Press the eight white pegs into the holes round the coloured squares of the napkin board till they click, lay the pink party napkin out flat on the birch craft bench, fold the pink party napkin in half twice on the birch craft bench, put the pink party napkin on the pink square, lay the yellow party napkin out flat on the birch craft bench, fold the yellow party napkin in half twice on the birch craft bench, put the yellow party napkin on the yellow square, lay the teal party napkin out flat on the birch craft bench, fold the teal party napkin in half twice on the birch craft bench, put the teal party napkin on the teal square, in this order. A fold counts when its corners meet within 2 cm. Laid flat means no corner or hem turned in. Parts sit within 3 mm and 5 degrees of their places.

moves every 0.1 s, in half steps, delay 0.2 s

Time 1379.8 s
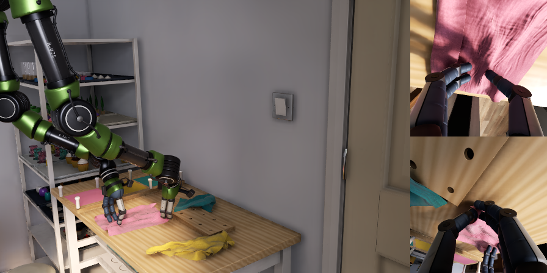C512 R463643590485596521479518404000t500496645i512500645m488502647e410542522 L417646590501600500569499428023t500520646i512480647m488479646e332544600

Lt500495500i500505500m500504500
Lt500495500i500505500m500504500
Lt500495500i500505500m500504500
Lt500495500i500505500m500504500
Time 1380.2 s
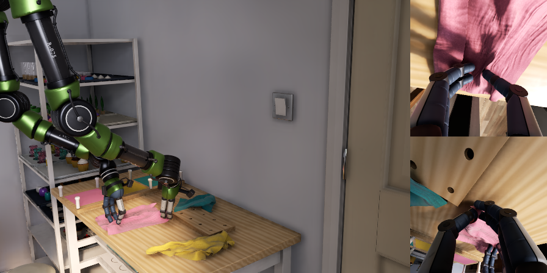C512 R464643590484596521479518404000t500496645i512500645m488502647e410542522 L417646590501600500569499428013t500515645i512485646m488484646e332544600

Lt500495500i500505500m500504500
L496504499t500495500i500505500m500504500
Lt500495500i500505500m500504500
Lt500495500i500505500m500504500
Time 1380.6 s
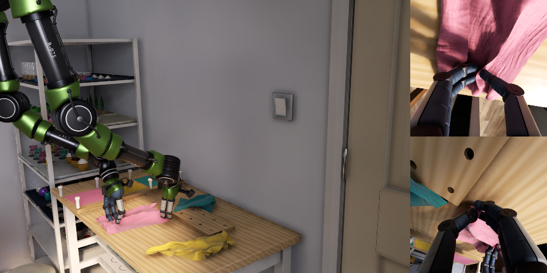C512 R463643590484596521479518404000t500496645i512500645m488502647e410542522 L417646590501600500569499428003t500510645i512490647m488488646e332544600

Lt500495500i500505500m500504500
Lt500499500i500506500m500505500
Li500502500m500505500
Lt500500499i500501499m500506499
Lm500507499
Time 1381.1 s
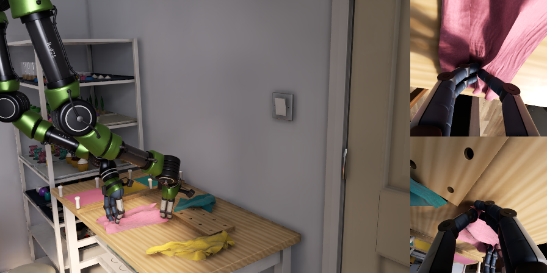C512 R463643590484596521479518404000t500496645i512500645m488502647e410542522 L417646590501600500569499428000t500507646i512494648m488492647e332544600

L496504499m500507499
Lt500495498i500505498m500503498
L496502499t500492496i500507497m500504497
Lt500490496i500508497m500505497
L496502499
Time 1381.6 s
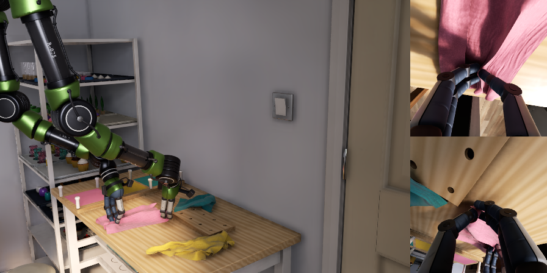C512 R464643590484596521479518404000t500496645i512500645m488502647e410542523 L417646590501600500569499427000t500508646i512494647m488495647e332544600

L496502499
L496504499
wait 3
L498498500
L498494500
L500492502
L500488502
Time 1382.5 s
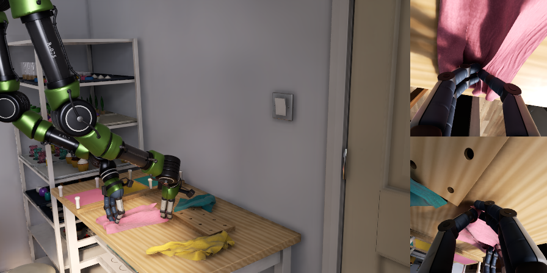C512 R464643590484596521479518404000t500496645i512500645m488502647e410542522 L417646590501600500569499427000t500507645i512495647m488495647e332544600

L500486500
L500486500
L500486500
L502486500
